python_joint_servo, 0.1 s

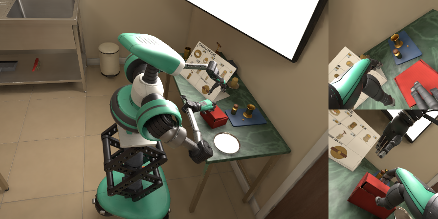R joints 54 13 -86 103 -20 -76 81, 487 125 857, 53 12 -84, 82 19 54, 46, tips 15 16 124, 23 78 125, 6 77 125, -10 40 66, -21 39 59. L joints 57 44 -45 105 39 -91 51, 556 205 933, -9 0 -100, -98 -18 9, 96, tips 15 11 123, 21 -107 124, 4 -105 125, -13 -107 121, -28 -103 103. Torso joints 245. Base. Camera -182 -894 1920, 24 69 -68, 96 -25 10
right.servo_j([0.950, 0.232, -1.496, 1.793, -0.354, -1.326, 1.421])
right.gripper.move(0.046)
right.move_thumb(0.015, 0.016, 0.124)
right.move_index(0.023, 0.078, 0.125)
right.move_middle(0.006, 0.077, 0.125)
right.move_ring(-0.010, 0.040, 0.066)
right.move_little(-0.021, 0.039, 0.059)
left.servo_j([1.002, 0.766, -0.787, 1.839, 0.687, -1.592, 0.889])
left.gripper.move(0.096)
left.move_thumb(0.015, 0.011, 0.123)
left.move_index(0.021, -0.107, 0.124)
left.move_middle(0.004, -0.105, 0.125)
left.move_ring(-0.013, -0.107, 0.121)
left.move_little(-0.028, -0.103, 0.103)
torso.move(0.245)
base.move(0.000, 0.000, 0.000)

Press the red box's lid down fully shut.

right.servo_j([0.950, 0.232, -1.497, 1.793, -0.356, -1.324, 1.423])
left.servo_j([1.001, 0.765, -0.788, 1.839, 0.686, -1.592, 0.890])
left.move_thumb(0.015, 0.012, 0.123)
left.move_index(0.021, -0.105, 0.124)
left.move_middle(0.004, -0.105, 0.126)
left.move_little(-0.028, -0.105, 0.103)
